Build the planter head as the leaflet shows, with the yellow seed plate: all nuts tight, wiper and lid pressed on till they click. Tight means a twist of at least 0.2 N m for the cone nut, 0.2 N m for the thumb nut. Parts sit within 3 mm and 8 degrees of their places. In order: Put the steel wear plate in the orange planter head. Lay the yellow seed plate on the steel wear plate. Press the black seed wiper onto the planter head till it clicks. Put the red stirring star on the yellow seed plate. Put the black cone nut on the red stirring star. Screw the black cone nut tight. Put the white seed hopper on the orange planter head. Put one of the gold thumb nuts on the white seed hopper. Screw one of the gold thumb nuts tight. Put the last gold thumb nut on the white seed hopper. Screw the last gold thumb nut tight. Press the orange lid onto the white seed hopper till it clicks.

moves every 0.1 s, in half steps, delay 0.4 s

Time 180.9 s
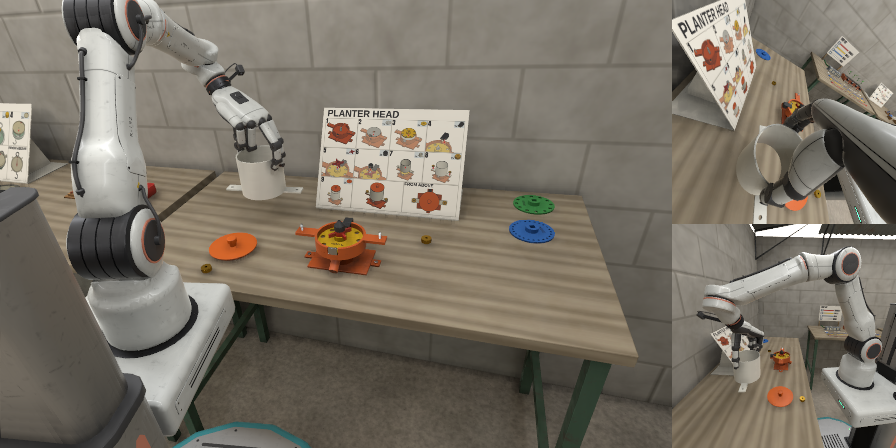C531 R441606521500600501580501440116t521497677i534635678m508635678r485561579l469560572e406511438

R569474425499504497500
R569482425499504497500
R572490423499506497500
R571498425
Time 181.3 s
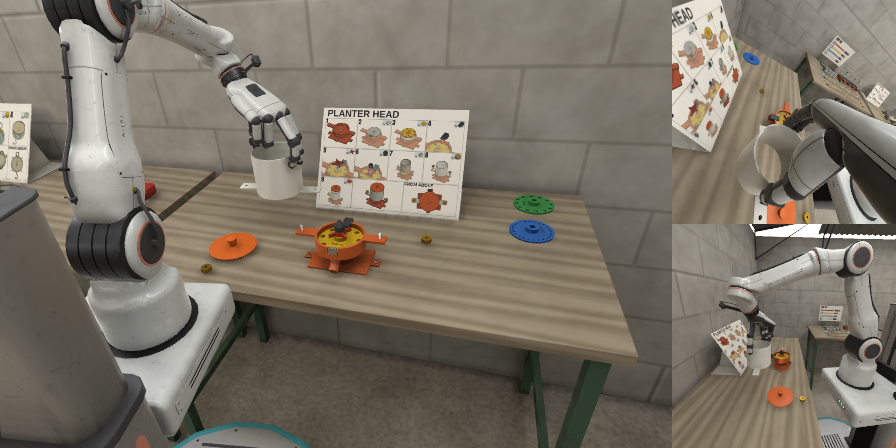C531 R453600507499600501579501438116t521497677i534635678m508635678r485561579l469560572e409505424

R571506425496504499500
R571512425496504499500
R568516427499504497500
R563522431499504497500
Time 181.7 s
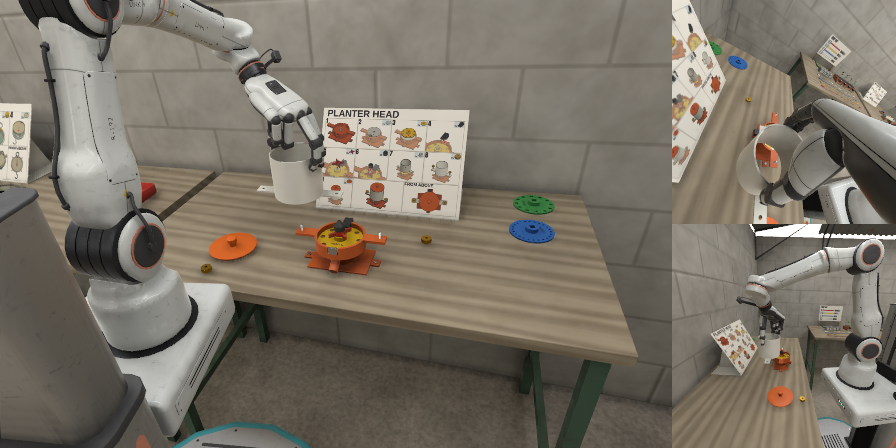C531 R468595491499600501577501436116t521497677i534635678m508635678r485561579l469560572e410501412

R552528444499504497500
R531534466
R510532489
R501520498
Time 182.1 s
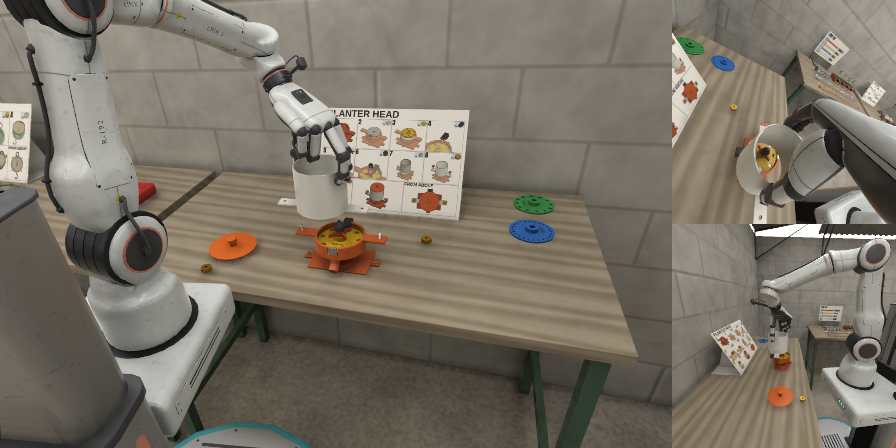C531 R483597475499600500575501434116t521497677i534635678m508635678r485561579l469560572e409500405

hold
hold
hold
hold
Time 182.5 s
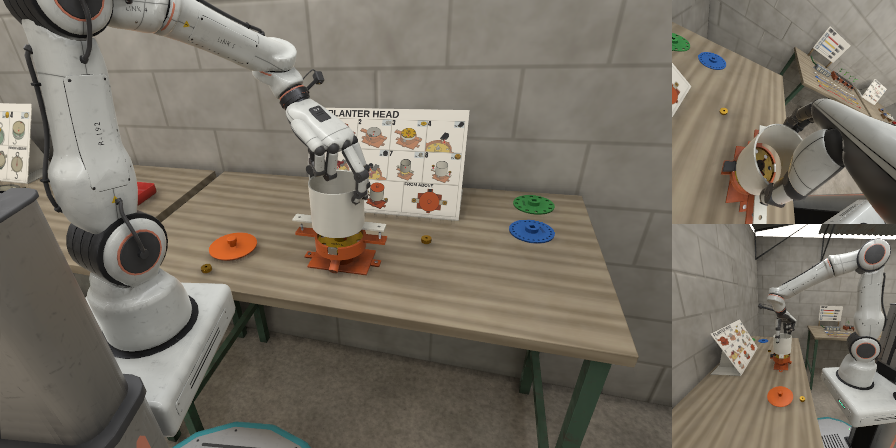C531 R492605465499600501574501433116t521497677i534635678m508635678r485561579l469560572e410500404

hold
R497498501
hold
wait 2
R500502500
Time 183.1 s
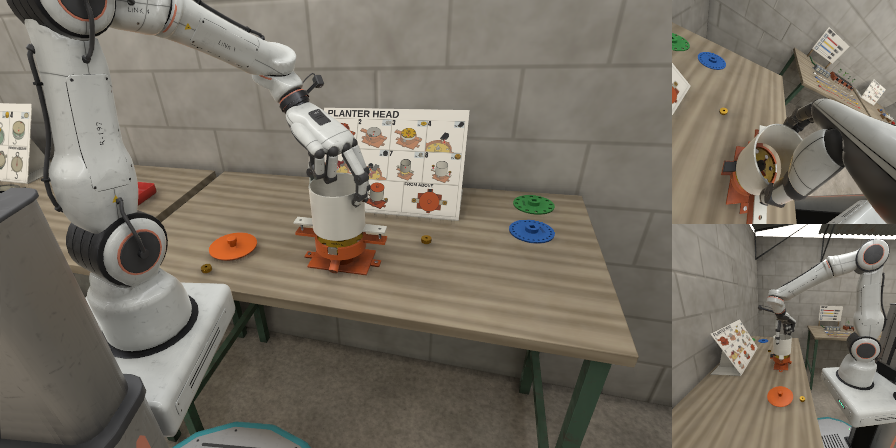C531 R492606465500600500574500432116t521497677i534635678m508635678r485561579l469560572e411500405

R500506500499500497500
R500508500
R500508500
R500508500
R498510499
